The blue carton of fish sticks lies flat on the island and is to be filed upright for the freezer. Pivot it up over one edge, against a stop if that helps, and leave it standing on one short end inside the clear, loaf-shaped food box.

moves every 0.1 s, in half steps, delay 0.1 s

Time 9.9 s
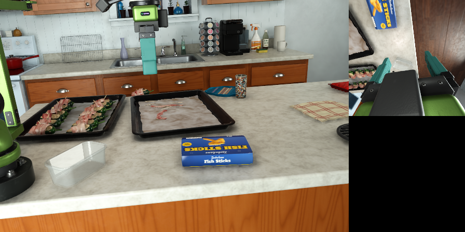C518 R484529421500600500509500400094e406470422

hold
R507506504500494500500
R516516513500486500500
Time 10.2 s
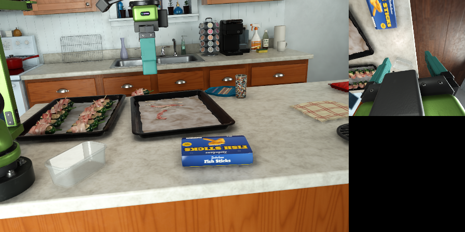C518 R484529421500600500510500400094e406470422

R526528522500476500500
R535536527500468500500
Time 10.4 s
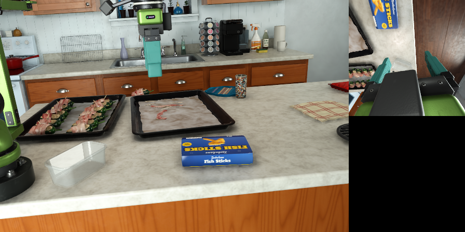C518 R486531423500600500517500401094e408471422

R540540530500464500500
R542542532500462500500
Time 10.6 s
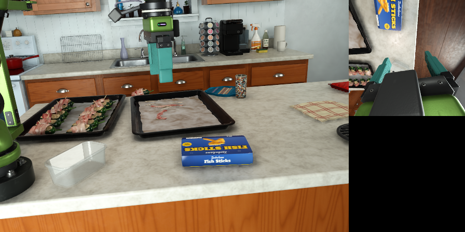C518 R490536426500600500530500404094e412472423

R542542532500462500500
R540542530501464498500
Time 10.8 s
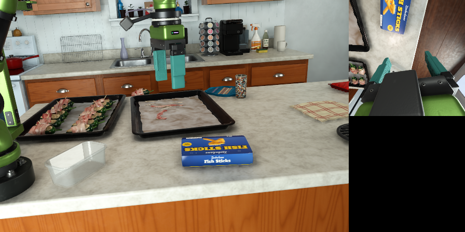C518 R495540430499600500543500410094e417475423

R540542530501464498500
R542542532500462500500
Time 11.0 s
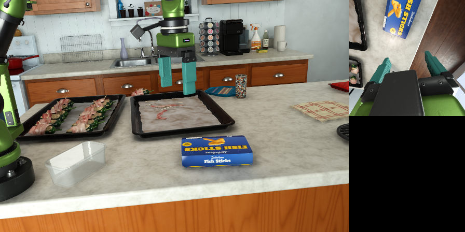C518 R499545433500600500556500417094e422477424

R542540532500462500500
R540540530501464498500
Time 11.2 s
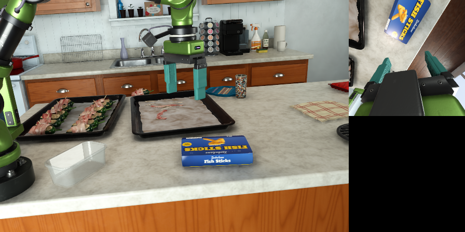C518 R504550437499600500567501426094e427481425

R540542530501464498500
R540544530498462499500
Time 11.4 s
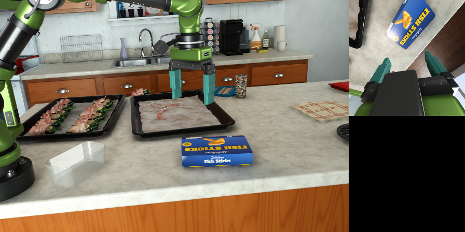C518 R509554440500600500577501436094e432485426

R538544529500462500500
R536546526501464498500
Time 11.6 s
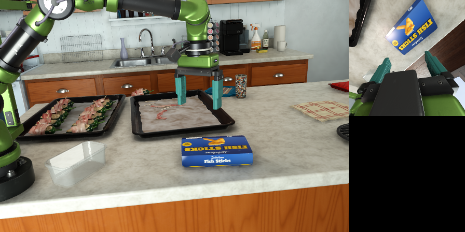C518 R513559444499600500586500449094e437490427

R531550525501464498500
R528552523501464498500
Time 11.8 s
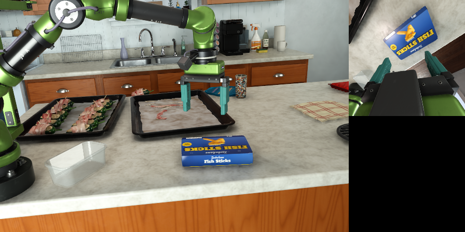C518 R517564447500600500592500461094e441495428

R519560515500464500500
R512566508500462500500
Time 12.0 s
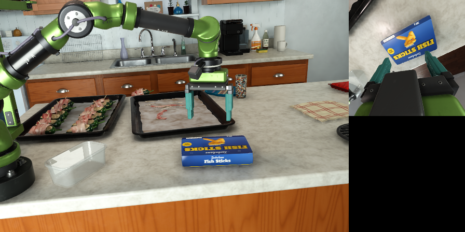C518 R520571449500600500597500475094e445499429

R505562503501468498500
R502552501501476498500
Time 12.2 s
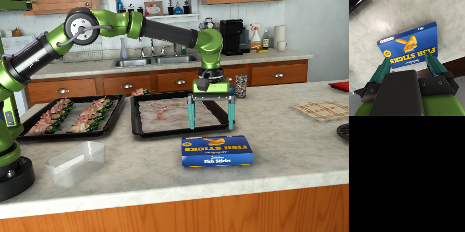C518 R520578449499600500599501489094e447503429

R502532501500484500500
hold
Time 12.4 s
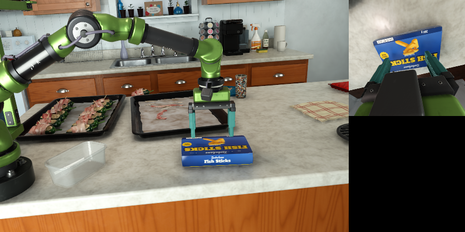C518 R521583450500600500600500497094e448505429

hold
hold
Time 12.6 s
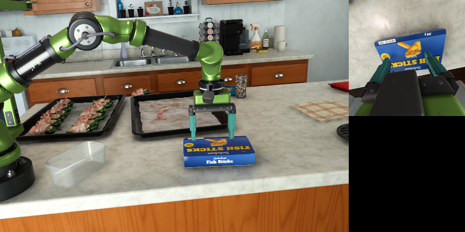C518 R521584450500600500600500499094e449506429

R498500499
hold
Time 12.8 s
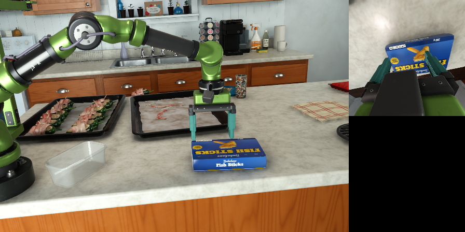C518 R521584450500600500600500499094e449506429

R500500500
R503500499
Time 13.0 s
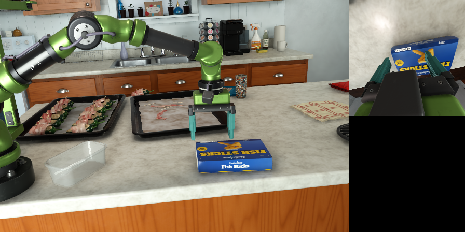C518 R520584449500600500600500498094e449505429

R509500494
R519500486
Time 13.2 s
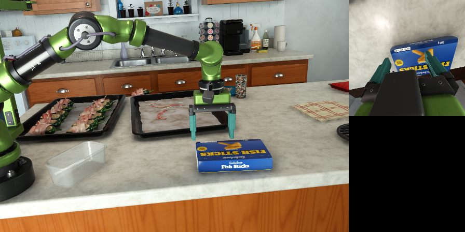C518 R521584449500600500600500498094e449506429

R530500476
R536500471
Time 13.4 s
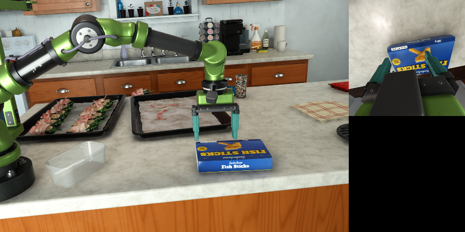C518 R524584447499600500600501498094e450508429

R532500476
R522502484
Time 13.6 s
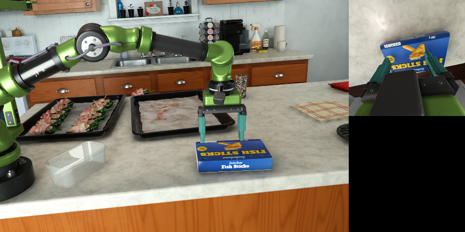C518 R528584444499600500600501498094e452512428

hold
R504500498
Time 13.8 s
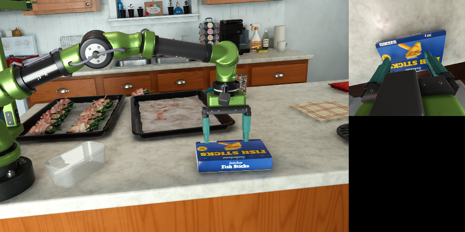C518 R529584443499600500600501498094e454516428

hold
hold
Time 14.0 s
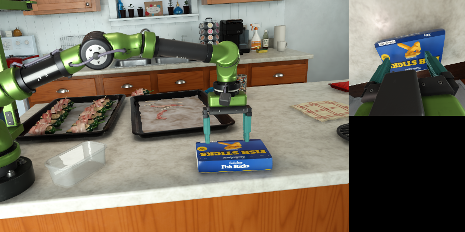C518 R530584443500600500600500498094e454517428

R501516498
R503530495
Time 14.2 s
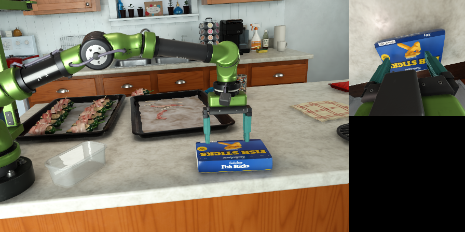C518 R530584443500600500600500498094e454517428

R502528497
R503518499
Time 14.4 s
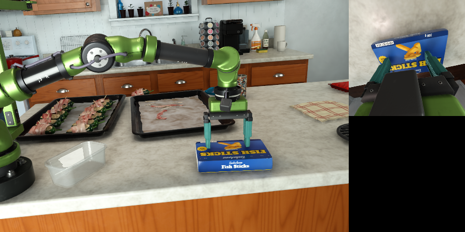C518 R530588442500600500600500498094e455518428

R502512501
R497512498
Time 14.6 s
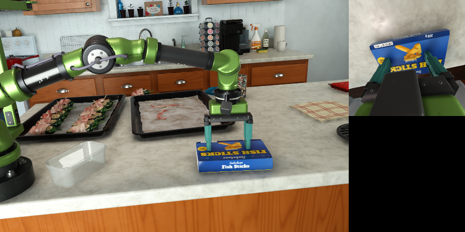C518 R531589442500600500600500498094e455519428

R479512491500506500500
R461512482500516500500
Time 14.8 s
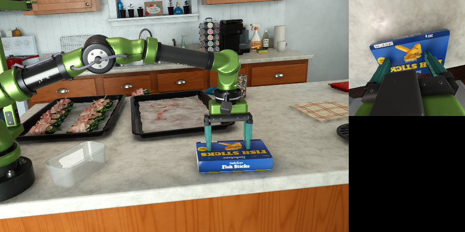C518 R530589442500600500600500498094e455519428

R452512479500520500500
R449512479500520500500
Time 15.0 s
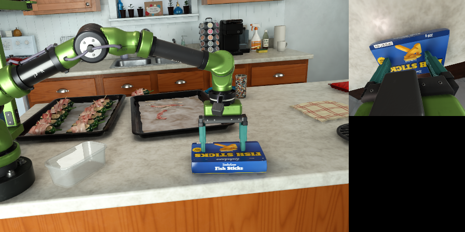C518 R525589440500600500600500490094e452513426

R448512478500520500500
R450512477500520500500
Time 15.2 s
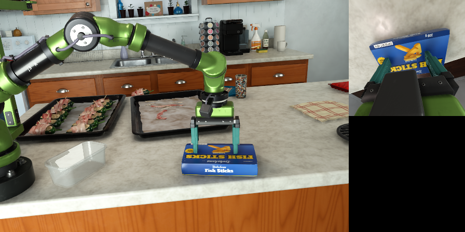C518 R520589437500600500599500483093e449506423

R450512477500520500500
R450512477500522500500
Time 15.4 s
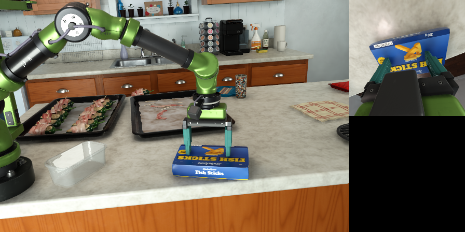C518 R515589435500600500597500475094e446501422

R450512477500522500500
R449512476500520500500
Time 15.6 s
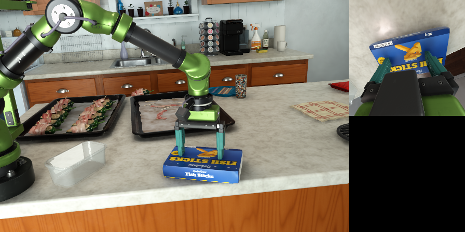C518 R510589433500600500595500467094e443496420

R450512475500520500500
R450512475499520502500
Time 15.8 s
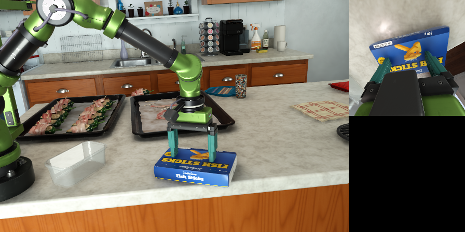C518 R505589430500600500592500460094e440492419

R450512477500520500500
R449512476500522500500
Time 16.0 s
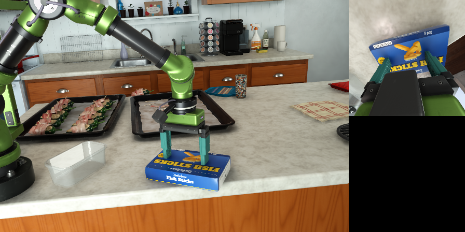C518 R500589428500600500588500453094e437489418

R450512475500522500500
R450512477500520500500
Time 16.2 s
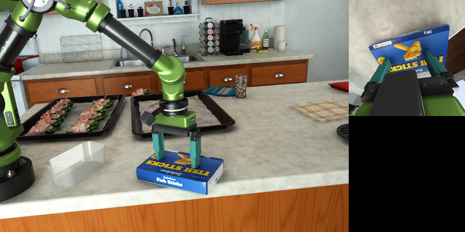C518 R495589425500600500584500446094e433486418

R450512477499518502500
R456512479500518500500
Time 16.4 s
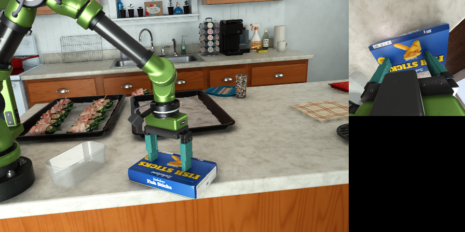C518 R490589423500600500580500440094e430483417

R465512484500514500500
R474508488500510500468
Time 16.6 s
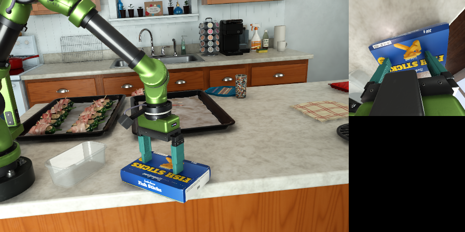C518 R486589420500600500576500435094e427481417

R483494494502506501500
R491478496507504504500
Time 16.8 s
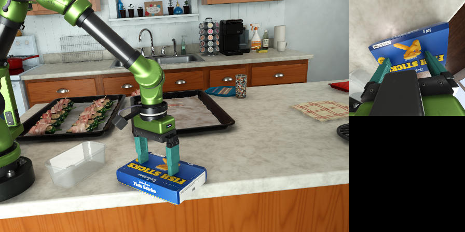C518 R483589420500600501574500433094e425480416

R499466497517506506500
R504466493528510508500
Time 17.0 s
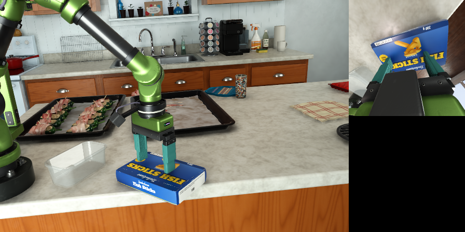C518 R482586419498600504573504432079e424479416

R506472487531512511500
R507476481531512511500
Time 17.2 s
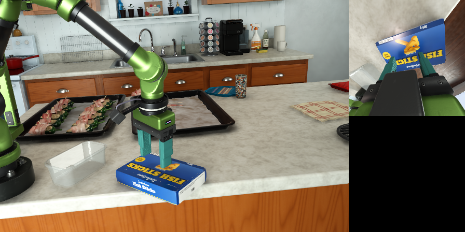C518 R483582418495599516569515429062e423479412

R510480473531510511500
R512482467532510509500
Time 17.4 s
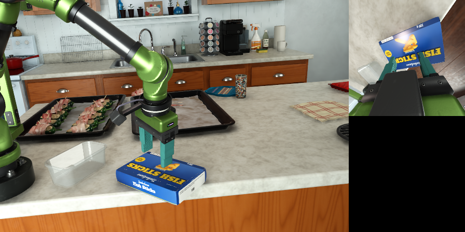C518 R484580416492596528565526429062e424481407

R513486461531512508500
R515490458530512510500
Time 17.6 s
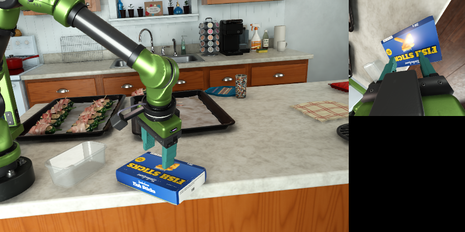C518 R485578412490591540561537430062e426483402

R515496458531510511500
R517500456531510511500
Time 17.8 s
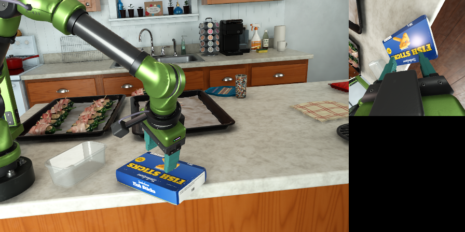C518 R487577407488586551557548433062e428487396

R518502454531512511500
R518506457530512510500
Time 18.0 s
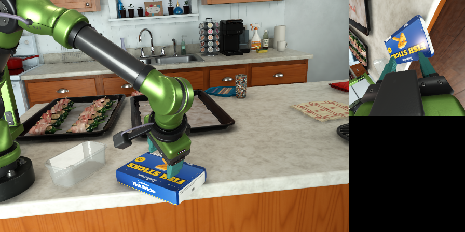C518 R489577402487578561552558437062e431493390

R518510461530510510500
R517512463531510511500
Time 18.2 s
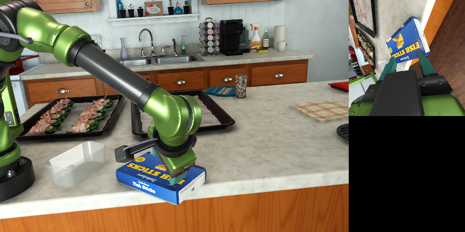C518 R491577397487570570547567442062e434500384

R514516466531512511500
R516520472530512510500
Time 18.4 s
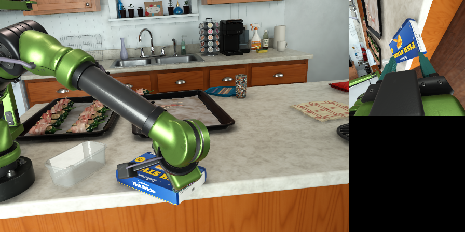C518 R493579393487560579541575449062e436509379

R516524479530512510500
R511528486531512511500
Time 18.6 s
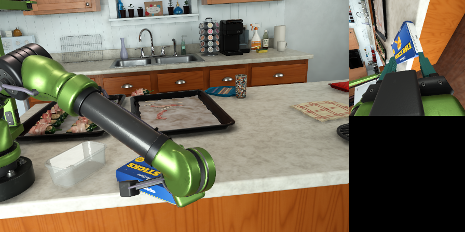C518 R495581390489550586536582456062e438518375

R509530497531512511500
R508532505530510510500
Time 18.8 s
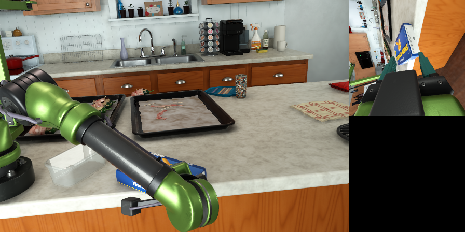C518 R496585389491539592530589465062e439528372

R505530510526508507500
R504524512520508506500
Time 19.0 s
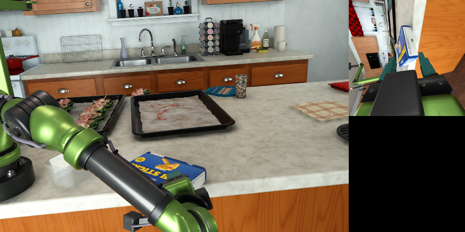C518 R497588390493529596526593474062e440537371

R502512508
R501504503502502501500
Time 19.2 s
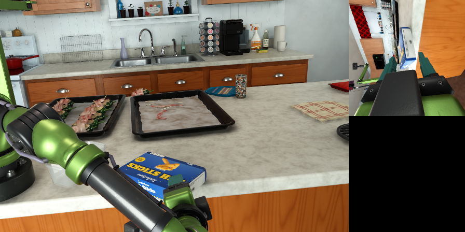C518 R497590391495522597524595480062e440543370

R500500500
hold
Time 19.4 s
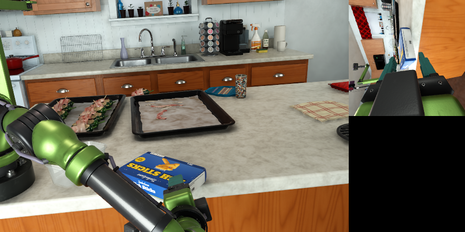C518 R497590391495522597523595480062e440543370

R501500503
R505502515501500498500
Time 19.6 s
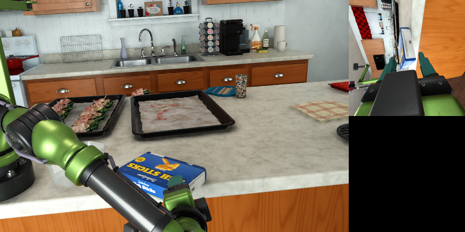C518 R497590391495522597523595480062e440543370

R509506530504498498500
R508508539
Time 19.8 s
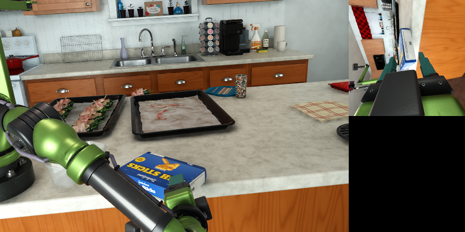C518 R498591394495521598524595480062e440542370

R502510542
R499508542
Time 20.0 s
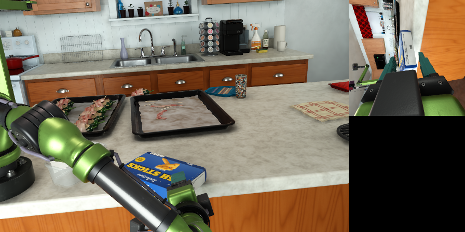C518 R499592398495520598524595482062e441542372

R499508542
R499508535
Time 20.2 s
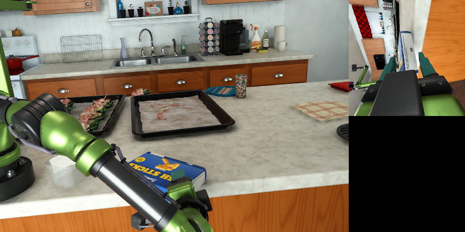C518 R498593403495520598524595482062e441539372

R497504527
R499496516
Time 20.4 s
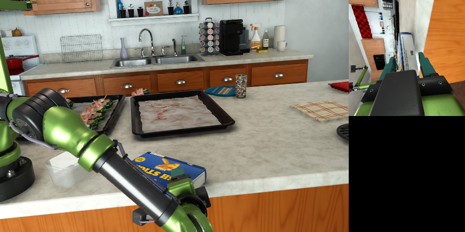C518 R498594407495520598524595482062e442537373

R500488507498500499500
R499478502494496494500
